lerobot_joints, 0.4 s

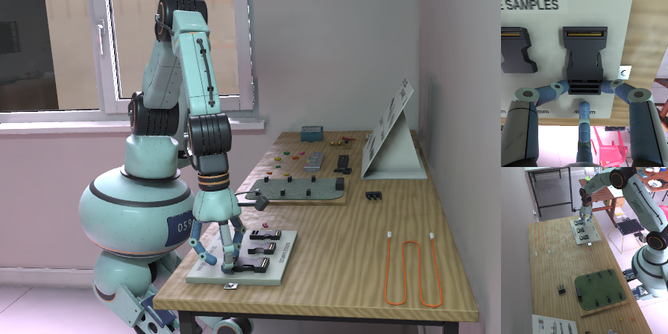R joints 43 36 90 12 46 52, 382 -374 28, 2 2 -100, -22 -97 -2, 41, tips 0 -34 146, 29 18 146, -15 9 141. Torso joints 184. Base. Camera 989 -1335 482, -47 85 -23, 88 47 -5
{"j1.pos": 43.3, "j2.pos": 36.0, "j3.pos": 90.2, "j4.pos": 12.4, "j5.pos": 46.5, "j6.pos": 51.5, "grip.pos": 29, "thumb_x.pos": 0.0, "thumb_y.pos": -33.9, "thumb_z.pos": 146.2, "index_x.pos": 28.9, "index_y.pos": 17.9, "index_z.pos": 146.0, "middle_x.pos": -15.1, "middle_y.pos": 8.6, "middle_z.pos": 141.5, "t1.pos": 183.8, "forward.pos": 0.0, "left.pos": 0.0, "turn_left.pos": 0.0}

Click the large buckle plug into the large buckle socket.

{"j1.pos": 42.8, "j2.pos": 36.4, "j3.pos": 89.3, "j4.pos": 12.2, "j5.pos": 46.9, "j6.pos": 52.2, "grip.pos": 18, "thumb_x.pos": -1.0, "thumb_y.pos": -21.1, "thumb_z.pos": 142.5, "index_x.pos": 17.8, "index_y.pos": 2.0, "index_z.pos": 140.0, "middle_x.pos": -14.9, "middle_y.pos": 8.4, "middle_z.pos": 141.3, "t1.pos": 183.8, "forward.pos": 0.0, "left.pos": 0.0, "turn_left.pos": 0.0}
